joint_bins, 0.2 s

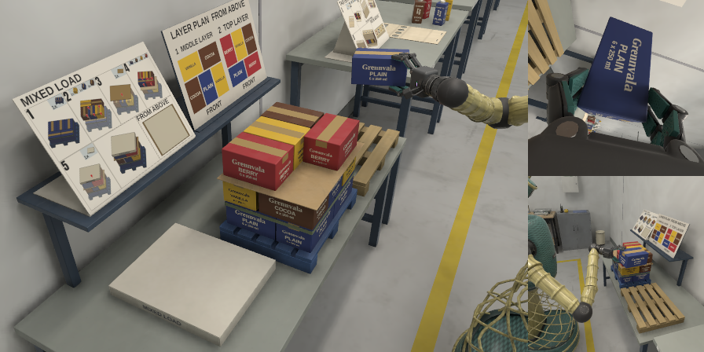R joints 52 25 119 129 -27 109 -29, 723 -65 449, 94 -34 -8, 8 -2 100, 92. Torso joints 608. Base. Camera 65 1311 1040, 55 -61 -56, -74 -67 0

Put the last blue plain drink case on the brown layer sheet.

129 123 124 133 136 112 127 154 127 128 128 128
